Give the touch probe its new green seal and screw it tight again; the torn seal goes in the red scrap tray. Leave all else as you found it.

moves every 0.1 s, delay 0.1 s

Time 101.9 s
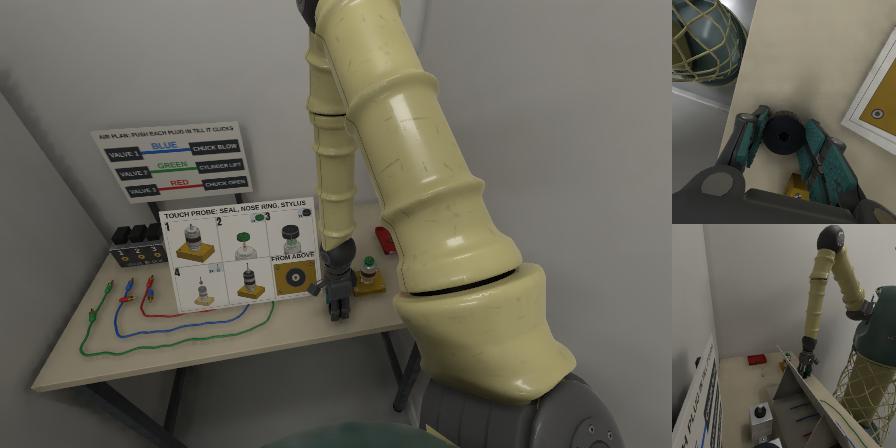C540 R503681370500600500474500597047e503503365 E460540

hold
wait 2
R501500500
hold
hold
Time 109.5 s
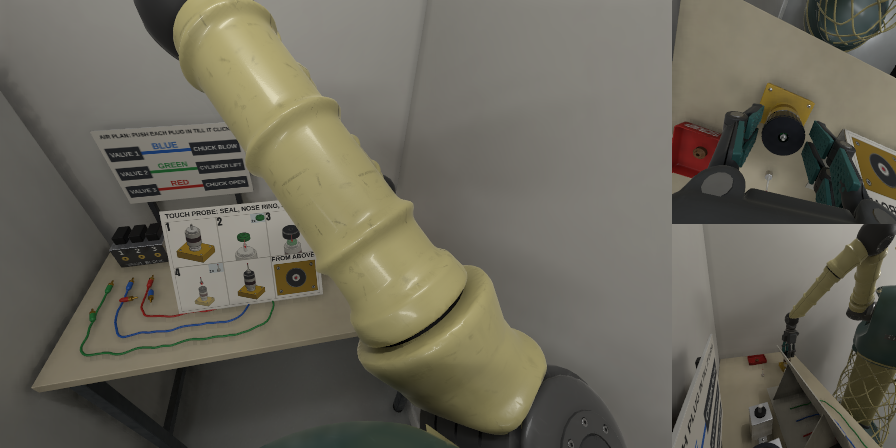C540 R527656393501600500408501460062e467505344 E460540

R499499499500446500500e532480506
R500499499500447500500
R500500500500446500500
R500500500500447500500e538482508
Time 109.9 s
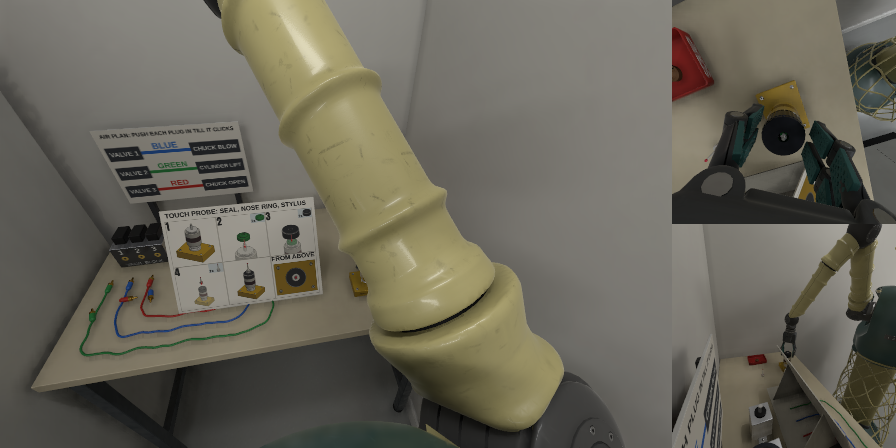C540 R527655393500600500466500406062e481496347 E460540

R500499500500446500500
R499499499500446500500
R499499499500447500500
R500500499500447500500
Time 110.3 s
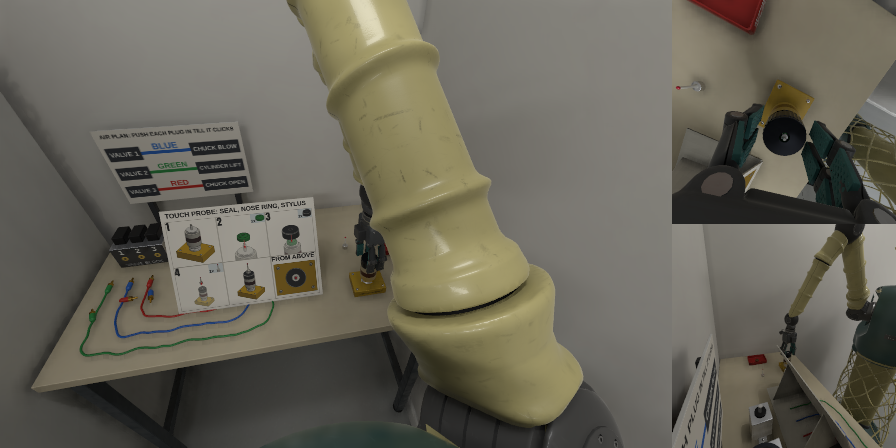C540 R526656394500600500545500411062e499489350 E460540

R500500500500447500500
R500500500500447500500
R500499500500447500500
R500499499500447500500
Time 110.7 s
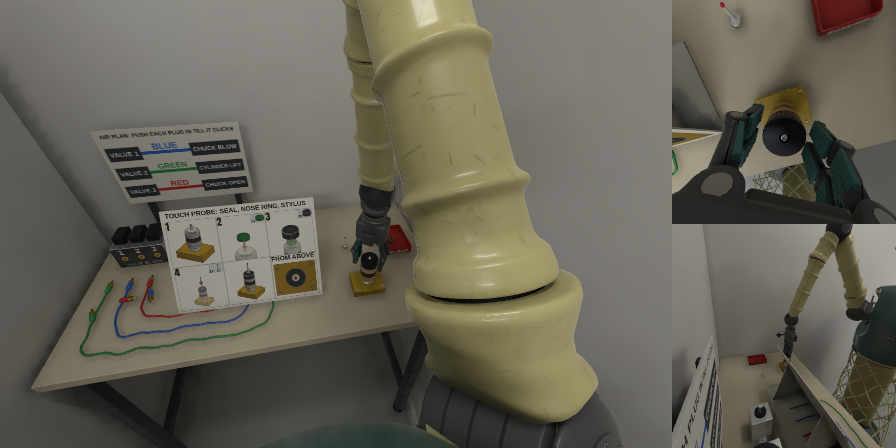C540 R526656394500600500596500471062e514485352 E460540

R500499499501447500500
R500500499500447500500
R500500500500448500500e522500503
R499500501500447500500
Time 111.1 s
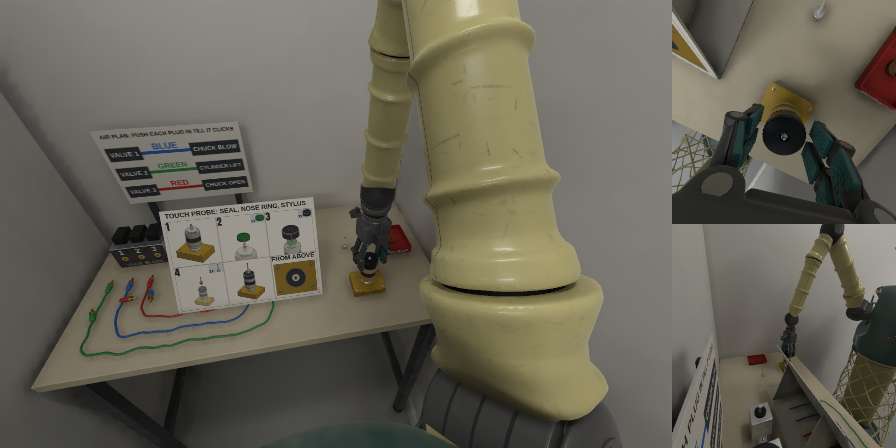C540 R526656394500600500587500550062e526484354 E460540

R499499500500447500500
R500499499500447500500
R500500499500446501500
R500500499500451500460
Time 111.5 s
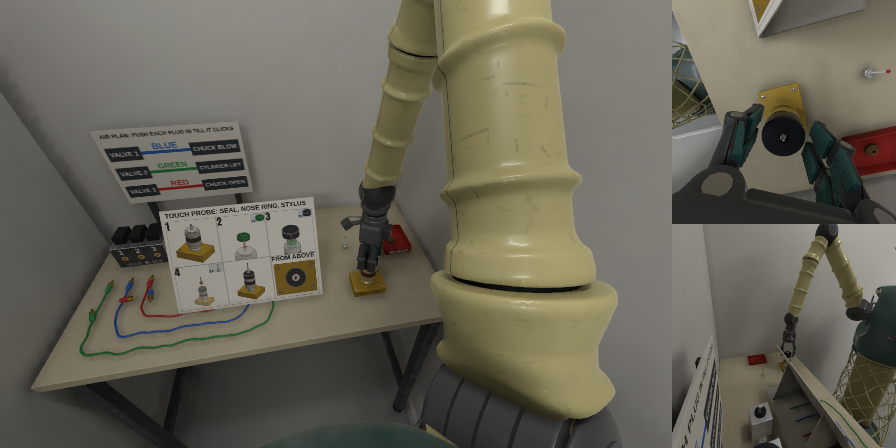C540 R526656394500600500523500597062e537484355 E460540

R500500500501469500460
R499499500501487500460
R499499500500497500490
R499499500500504500490
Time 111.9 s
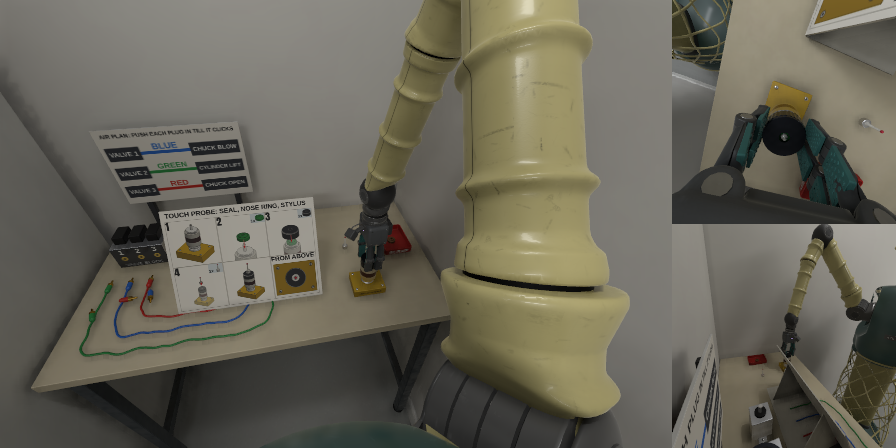C540 R527656394500600500474500597048e544485356 E460540

R499499500500524500490
R499499500500544500500
R499499500500553500500
R499499500500555500500
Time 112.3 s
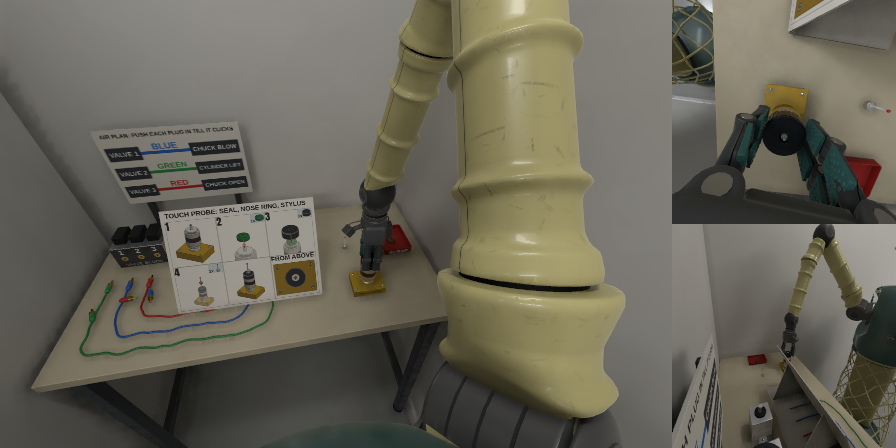C540 R526656394500600500506500600048e540484355 E460540

R499499500499555500500e470499497
R499499500499555500500
R499499500499555500500
R499499500499555500500
